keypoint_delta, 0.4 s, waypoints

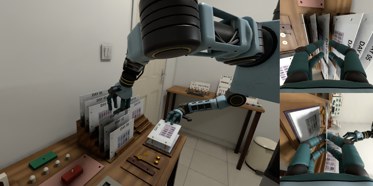R 205 379 710, -63 15 -76, -7 -99 -14, 0, tips 18 -5 130, 19 6 130, -19 5 130, -19 -6 130. L -89 250 566, -31 93 19, -80 -36 48, 12, tips 18 14 131, 19 -14 131, -19 -14 131, -19 14 131. Base. Camera 454, 2 28 96, 100 -8 0

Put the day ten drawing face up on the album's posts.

R499513501501501500501501500t500528480i500460464m500461465r500540464 L478506488492495504498500500t500500500i500500500m500499500r500500500 B500500500
